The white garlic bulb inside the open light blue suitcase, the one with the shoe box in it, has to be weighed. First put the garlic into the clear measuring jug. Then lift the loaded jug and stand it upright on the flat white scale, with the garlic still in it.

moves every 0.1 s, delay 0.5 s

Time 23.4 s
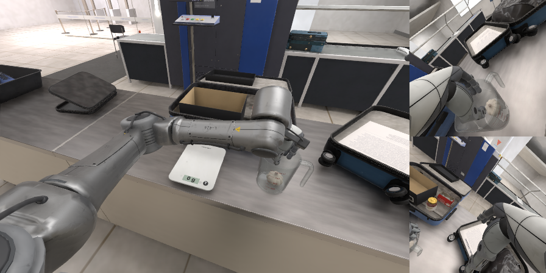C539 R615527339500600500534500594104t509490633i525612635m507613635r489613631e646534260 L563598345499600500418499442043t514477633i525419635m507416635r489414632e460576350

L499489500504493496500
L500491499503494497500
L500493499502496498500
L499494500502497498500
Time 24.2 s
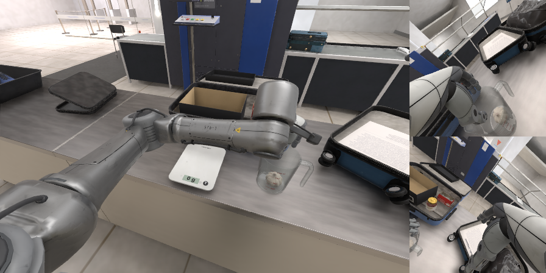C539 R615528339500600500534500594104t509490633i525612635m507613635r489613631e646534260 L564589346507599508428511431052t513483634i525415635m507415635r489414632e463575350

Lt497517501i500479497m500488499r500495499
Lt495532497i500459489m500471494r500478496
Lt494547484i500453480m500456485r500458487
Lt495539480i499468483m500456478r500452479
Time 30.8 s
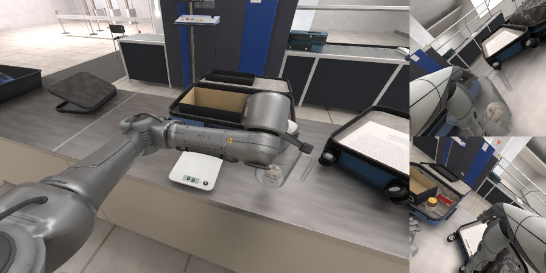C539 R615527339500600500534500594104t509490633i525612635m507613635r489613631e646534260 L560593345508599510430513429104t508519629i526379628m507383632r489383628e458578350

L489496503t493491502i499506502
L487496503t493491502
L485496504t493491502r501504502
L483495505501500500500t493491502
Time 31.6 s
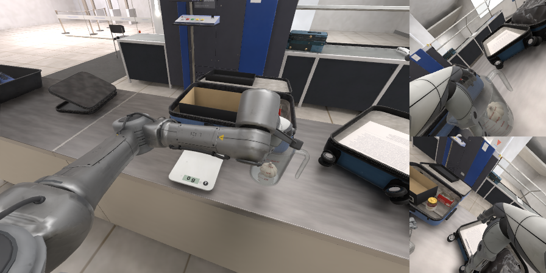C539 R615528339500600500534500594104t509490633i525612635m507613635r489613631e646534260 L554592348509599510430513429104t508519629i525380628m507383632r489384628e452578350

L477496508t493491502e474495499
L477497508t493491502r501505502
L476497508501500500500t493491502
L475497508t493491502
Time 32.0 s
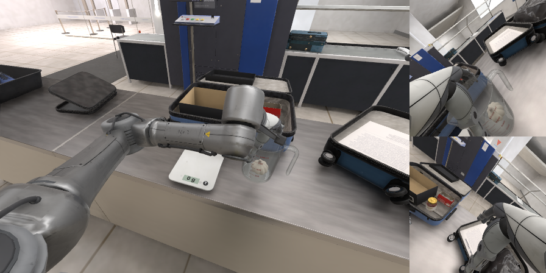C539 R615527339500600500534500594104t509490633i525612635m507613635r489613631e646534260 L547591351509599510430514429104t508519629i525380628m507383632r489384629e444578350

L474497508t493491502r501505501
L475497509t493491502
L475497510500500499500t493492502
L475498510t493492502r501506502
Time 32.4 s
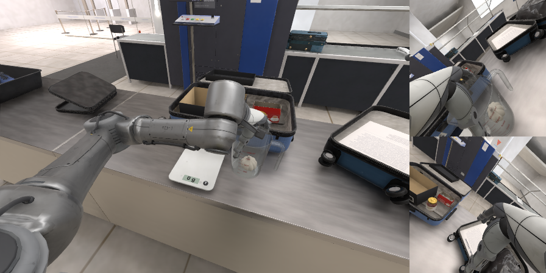C539 R615527339500600500534500594104t509490633i525612635m507613635r489613631e646534260 L538590354509599511430514430104t508519629i525380628m507383632r489383629e434577349

L475499509t493491502
L475499509501500500500t493491502
L475500509t493491502r501505502
L476501508t493491502
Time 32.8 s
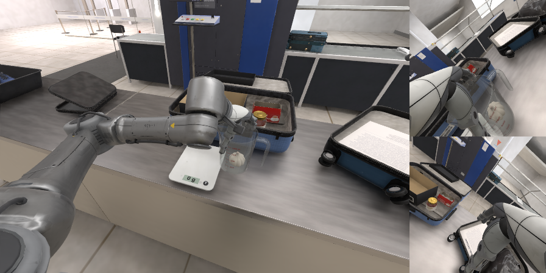C539 R615527339500600500534500594104t509490633i525612635m507613635r489613631e646534260 L528590358509599511430515430104t508519629i525380628m507383632r489384629e422576347

L477501508t493491502
L479501508t493491502r501504501
L479502507t493491502
L481504506501500500500t493492502e481497489
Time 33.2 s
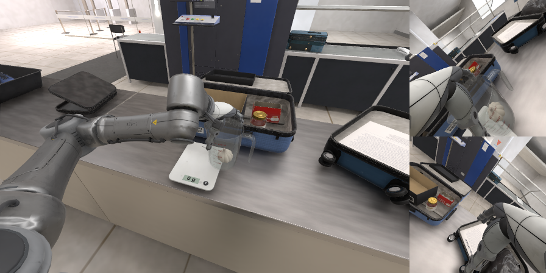C539 R615527339500600500534500594104t509490633i525612635m507613635r489613631e646534260 L518590363510599512430515430104t508519629i525380628m507383632r490383629e411575342

L483505505t493492502r500505501e482499489
L485506505t493491502e484500490
L486506504t493491502r500506502
L488507503t493491502r501506502
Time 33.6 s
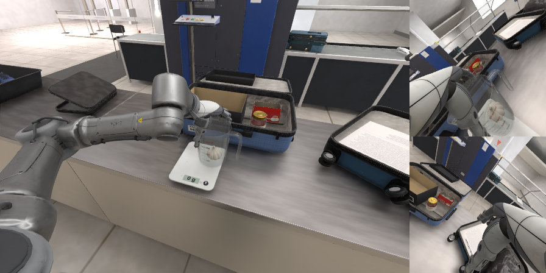C539 R615527339500600500534500594104t509490633i525612635m507613635r489613631e646534260 L509591366510599512430515430104t508519629i525380628m507383632r490383629e402574338

L491507502t493491502
L494507501t493491502r501505501
L497505500t493491502
L499503499t493491502i500507503
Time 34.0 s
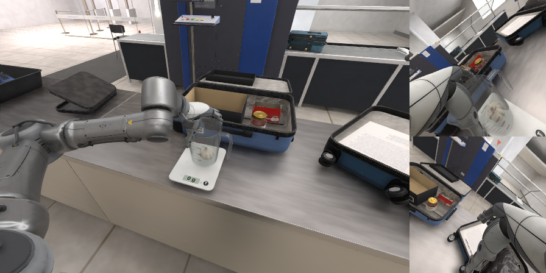C539 R615527339500600500534500594104t509490633i525612635m507613635r489613631e646534260 L503594369510599513430516430104t508519629i525380628m507383632r489384629e395574333

Lt493491502r501506502
Lt493492502
L500498499t493492502
Lt493491502
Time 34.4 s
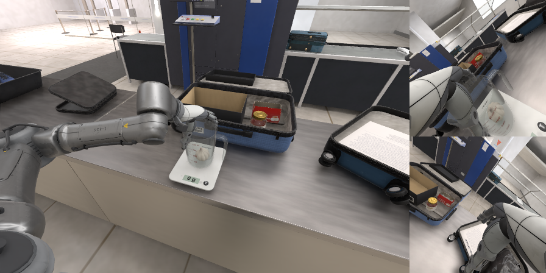C539 R615527339500600500534500594104t509490633i525612635m507613635r489613631e646534260 L500597370510599513430516430104t508519629i525380628m507383632r490384629e392575331

Lt493491502i499507502r500505502
L501498499t493491502
Lt493491502
L501499499t493491502r501504501
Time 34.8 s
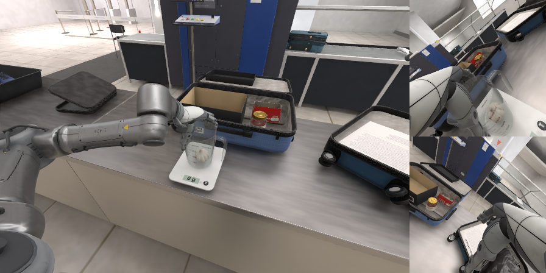C539 R615527339500600500534500594104t509490633i525612635m507613635r489613631e646534260 L500598370510599513430516430104t508519629i526380629m507383632r490384629e392575331

Lt493491502
Lt493491502
Lt493492502r501505501
Lt493492502
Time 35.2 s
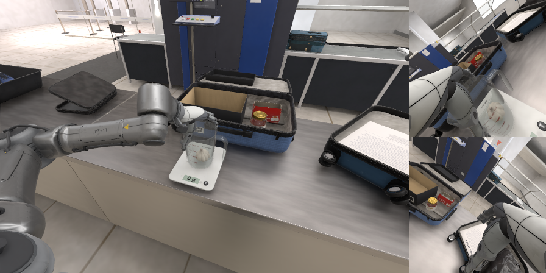C539 R615527339500600500534500594104t509490633i525612635m507613635r489613631e646534260 L500598370510599513430516430104t508519629i526380628m507383632r489383629e392575331

Lt493491502r500506502
L499500499t493491502
L500501499t493491502
L500502499t493491502r501505501
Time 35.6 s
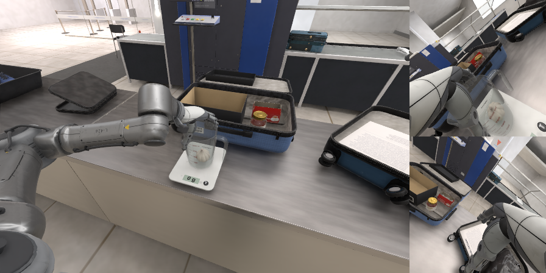C539 R615527339500600500534500594104t509490633i525612635m507613635r489613631e646534260 L500598370510599513430516430104t508519629i526380628m507383632r490383629e393575331

L500502499t493491502
L499502499t493491502
Lt493491502r501506502
L500500499t493491502
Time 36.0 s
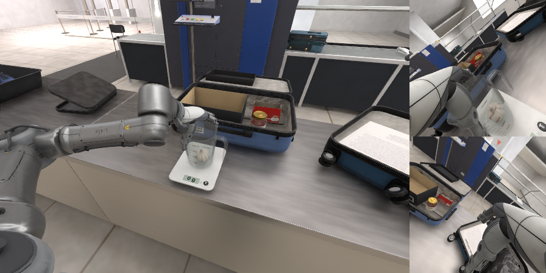C539 R615527339500600500534500594104t509490633i525612635m507613635r489613631e646534260 L500598370510599513430516430104t508519629i526380628m507383632r489384629e392576331

Lt493491502
Lt493492502
Lt493492502r500505502
Lt493491502
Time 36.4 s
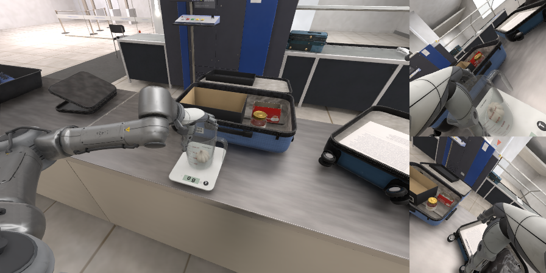C539 R615527339500600500534500594104t509490633i525612635m507613635r489613631e646534260 L500600370510599513430516430104t508519629i526380628m507383632r490384629e392577331

Lt497495501i500503501m500504500r500503501
Lt500499500i500500501m501500500r500501500
Lt500501500i500499500m500499500r500500499
Lt500502499i500500499m500500499r500500499
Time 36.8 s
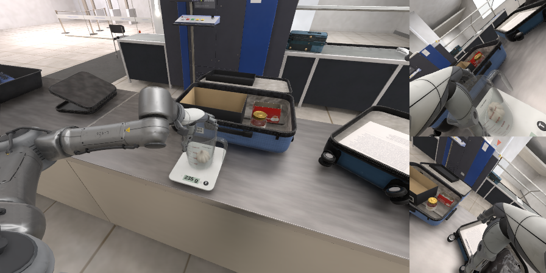C539 R615527339500600500534500594104t509490633i525612635m507613635r489613631e646534260 L500600370510599513430516430104t508519629i526380628m507383632r490383629e392577331

Li500501499m500500499r500500499
Lt500501499i500500499m500499499r500499500
Lt499505497i500495496m500495496r501495497
Lt499512495i499488491m500489492r500487491
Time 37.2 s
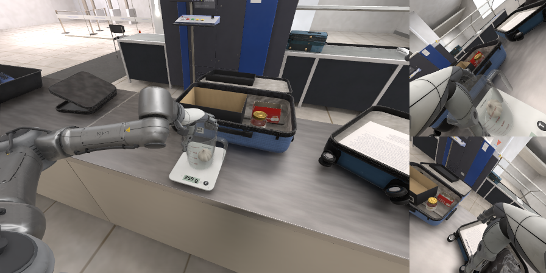C539 R615527339500600500534500594104t509490633i525612635m507613635r489613631e646534260 L500600370510599513430516430104t508519628i526377628m507381632r489382628e393577331

Lt499513489i499484488m499486489r500485489
Lt499512490i499486489m499487490r499486489
Lt500508491m499488490r499491492
Lt500506494i500496497m500491492r499492492
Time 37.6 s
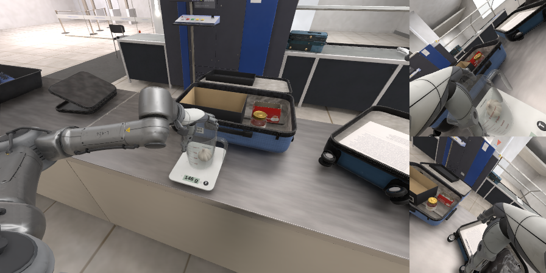C539 R615527339500600500534500594104t509490633i525612635m507613635r489613631e646534260 L500600370510599513430516430104t507522627i526376626m507379630r489380627e392577331

Lr500494494
Lt500502498
Lt500501499
hold
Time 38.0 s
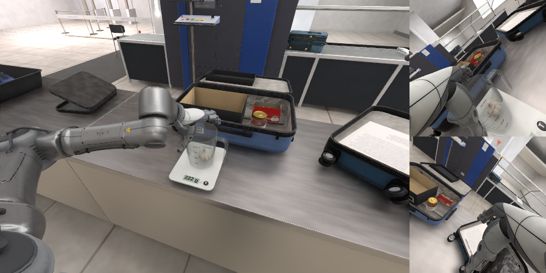C539 R615527339500600500534500594104t509490633i525612635m507613635r489613631e646534260 L500600370510599513430516430104t506536617i525359613m506363618r489363614e393577331

hold
hold
L499496499
L498492498
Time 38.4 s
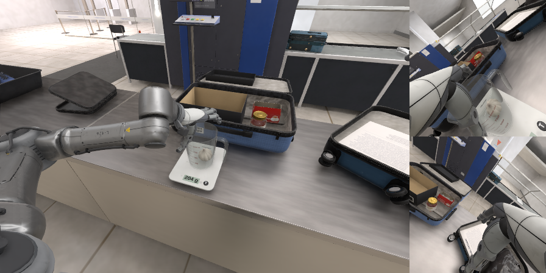C539 R615527339500600500534500594104t509490633i525612635m507613635r489613631e646534260 L500600370510599513430516430104t506539615i525358612m507357612r489357608e392577331

L498488498
L499486497
L499483497
L498481497
L497478498
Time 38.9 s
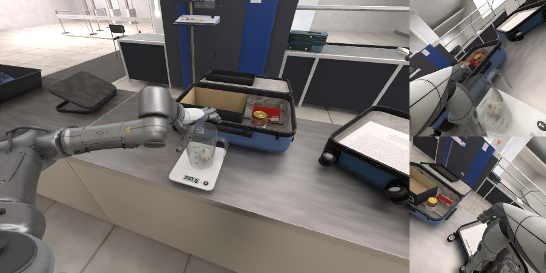C539 R615527339500600500534500594104t509490633i525612635m507613635r489613631e646534260 L500598370510599513430516430104t506539615i525358612m507357612r489357608e392576331

L497477498
L497475498
L497475499
L495474499
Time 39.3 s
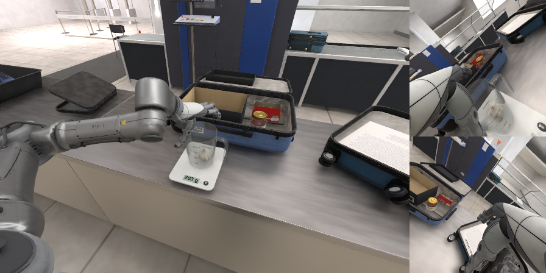C539 R615527339500600500534500594104t509490633i525612635m507613635r489613631e646534260 L500592369510599513430516430104t506539615i525358612m507357612r489357608e392571332

L494474499
L493474500
L492475501
L491477501
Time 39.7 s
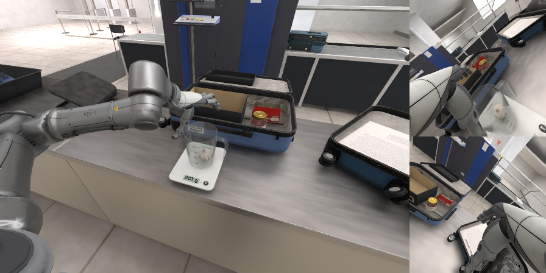C539 R615527339500600500534500594104t509490633i525612635m507613635r489613631e646534260 L498582369510599513430516430104t506539615i525358612m507357612r489357608e391565333

L490479501
L488481501
L487484501
L488486501
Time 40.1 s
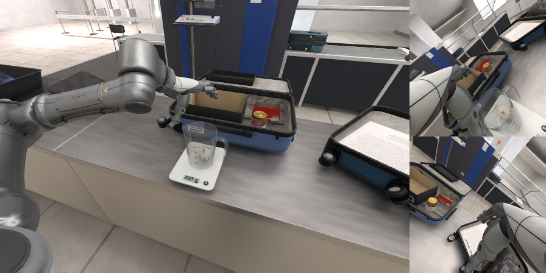C539 R615527339500600500534500594104t509490633i525612635m507613635r489613631e646534260 L496572369510599513430516430104t506539615i525358612m507357612r489357608e390558332

L490488501
L492491501
L494493500
L496496500
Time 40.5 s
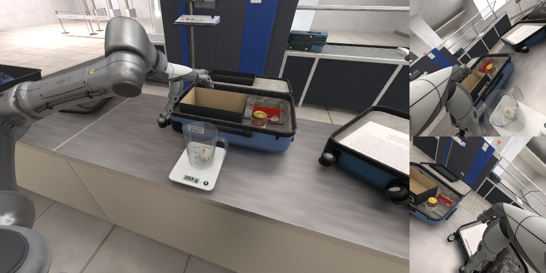C539 R615527339500600500534500594104t509490633i525612635m507613635r489613631e646534260 L491565370510599513430516430104t506539615i525358612m507357612r489357608e387552330

hold
hold
hold
hold
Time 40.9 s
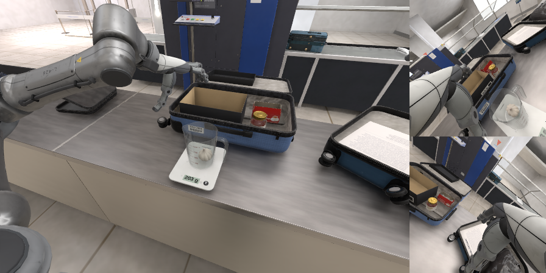C539 R615527339500600500534500594104t509490633i525612635m507613635r489613631e646534260 L488561371510599513430516430104t506539615i525358612m507357612r489357608e385550328

hold
hold
hold
hold
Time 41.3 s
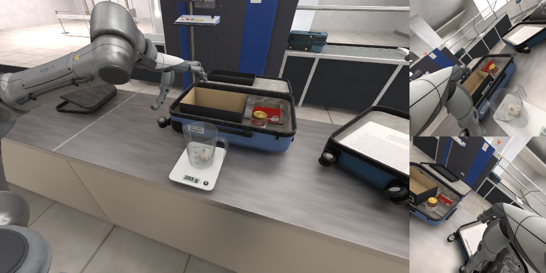C539 R615527339500600500534500594104t509490633i525612635m507613635r489613631e646534260 L487561371510599513430516430104t506539615i525358612m507357612r489357608e384549327

hold
hold
hold
hold
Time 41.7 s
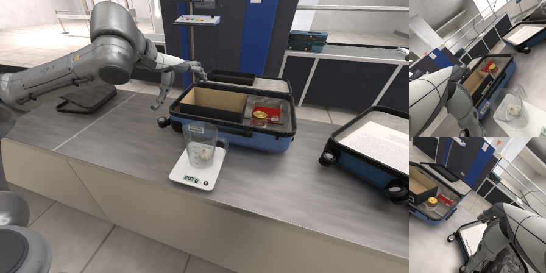C539 R615527339500600500534500594104t509490633i525612635m507613635r489613631e646534260 L487561371510599513430516430104t506539615i525358612m507357612r489357608e384549327

hold
hold
hold
hold
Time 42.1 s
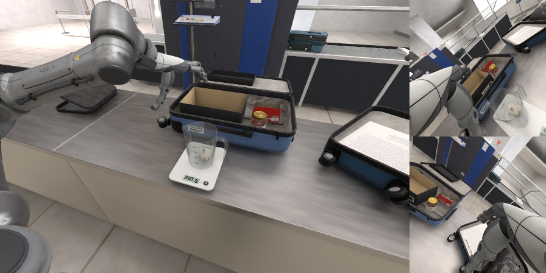C539 R615527339500600500534500594104t509490633i525612635m507613635r489613631e646534260 L487561371510599513430516430104t506539615i525358612m507357612r489357608e384549327

done
